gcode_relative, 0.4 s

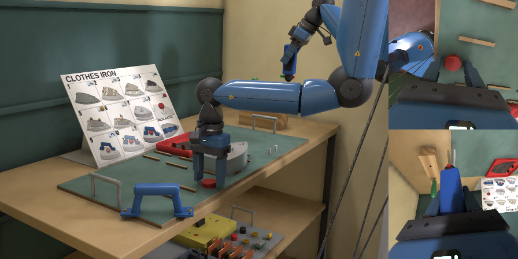R 463 -280 289, 50 8 -86, -17 99 0, 46. L 394 320 31, 0 0 -100, 100 0 0, 56. Base. Camera -165 1154 427, 57 -78 -26, -81 -59 1

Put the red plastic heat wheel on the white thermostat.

T1 G91 G1 X0.0 Y0.0 Z0.0 A0.0 B0.0 C0.0 S36.1
T2 G91 G1 X0.4 Y0.5 Z-4.4 A0.0 B0.0 C0.0 S16.3
